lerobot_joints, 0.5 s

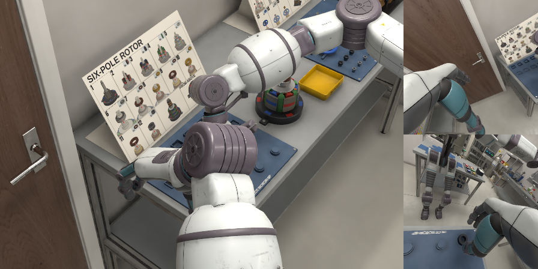R joints 118 31 -101 92 129 -77 -89, 634 -8 101, 0 -1 -100, -79 61 0, 51, tips 21 22 153, 34 94 155, 9 94 154. L joints 122 75 -59 122 -96 95 -135, 585 357 437, 0 0 -100, -100 0 0, 119, tips 21 14 152, 30 -130 154, 6 -130 154. Torso joints 450. Camera 219 851 1242, 36 -60 -72, -86 -51 0
{"right_j1.pos": 117.8, "right_j2.pos": 30.7, "right_j3.pos": -100.9, "right_j4.pos": 92.2, "right_j5.pos": 128.6, "right_j6.pos": -76.7, "right_j7.pos": -88.6, "right_grip.pos": 43, "right_thumb_x.pos": 21.4, "right_thumb_y.pos": 22.3, "right_thumb_z.pos": 153.2, "right_index_x.pos": 33.8, "right_index_y.pos": 93.8, "right_index_z.pos": 154.6, "right_middle_x.pos": 8.9, "right_middle_y.pos": 93.7, "right_middle_z.pos": 154.2, "left_j1.pos": 122.2, "left_j2.pos": 74.6, "left_j3.pos": -58.9, "left_j4.pos": 122.2, "left_j5.pos": -96.1, "left_j6.pos": 95.2, "left_j7.pos": -134.8, "left_grip.pos": 100, "left_thumb_x.pos": 21.4, "left_thumb_y.pos": 13.5, "left_thumb_z.pos": 151.9, "left_index_x.pos": 29.9, "left_index_y.pos": -129.6, "left_index_z.pos": 153.6, "left_middle_x.pos": 5.8, "left_middle_y.pos": -130.2, "left_middle_z.pos": 154.5, "t1.pos": 450.0}

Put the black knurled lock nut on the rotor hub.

{"right_j1.pos": 114.9, "right_j2.pos": 27.9, "right_j3.pos": -101.9, "right_j4.pos": 90.0, "right_j5.pos": 126.6, "right_j6.pos": -76.6, "right_j7.pos": -93.4, "right_grip.pos": 42, "right_thumb_x.pos": 21.6, "right_thumb_y.pos": 22.0, "right_thumb_z.pos": 153.0, "right_index_x.pos": 33.8, "right_index_y.pos": 92.8, "right_index_z.pos": 154.6, "right_middle_x.pos": 8.9, "right_middle_y.pos": 93.4, "right_middle_z.pos": 154.1, "left_j1.pos": 122.2, "left_j2.pos": 74.7, "left_j3.pos": -58.9, "left_j4.pos": 122.2, "left_j5.pos": -96.1, "left_j6.pos": 95.1, "left_j7.pos": -134.9, "left_grip.pos": 100, "left_thumb_x.pos": 21.4, "left_thumb_y.pos": 13.5, "left_thumb_z.pos": 151.9, "left_index_x.pos": 29.9, "left_index_y.pos": -129.6, "left_index_z.pos": 153.6, "left_middle_x.pos": 5.8, "left_middle_y.pos": -130.1, "left_middle_z.pos": 154.5, "t1.pos": 449.9}
